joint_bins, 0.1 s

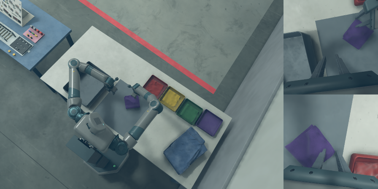R joints 97 7 -125 88 97 -56 -12, 618 2 816, 5 0 -100, 100 -2 5, 41. L joints 95 46 -98 130 89 -84 82, 463 200 947, 0 0 -100, -3 -100 0, 40. Torso joints 705. Base. Camera -34 -400 2976, 30 16 -94, 58 -81 5

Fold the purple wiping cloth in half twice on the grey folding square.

128 129 128 130 126 129 130 82 128 128 128 128 128 128 128 80 128 128 128 128
